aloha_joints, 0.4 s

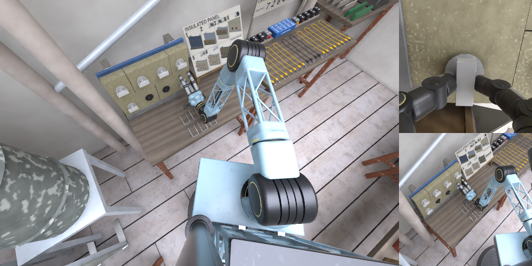R joints -11 82 15 102 -27 -88 -15, 745 413 120, 75 66 4, -3 -3 100, 16, tips 0 -21 175, 30 95 176, 0 18 177, -30 94 176. Torso joints 637. Base. Camera 0 212 1015, 41 6 -91, 14 -99 0
[-0.200, 1.430, 0.262, 1.772, -0.478, -1.542, -0.256, 0.10, 0.000, -0.021, 0.175, 0.030, 0.095, 0.176, 0.000, 0.018, 0.177, -0.030, 0.094, 0.176, 0.637, 0.000, 0.000, 0.000]

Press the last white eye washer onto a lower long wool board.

[-0.205, 1.432, 0.266, 1.749, -0.473, -1.522, -0.250, 0.01, 0.000, -0.003, 0.168, 0.030, 0.095, 0.176, 0.000, -0.009, 0.164, -0.030, 0.094, 0.177, 0.637, 0.000, 0.000, 0.000]
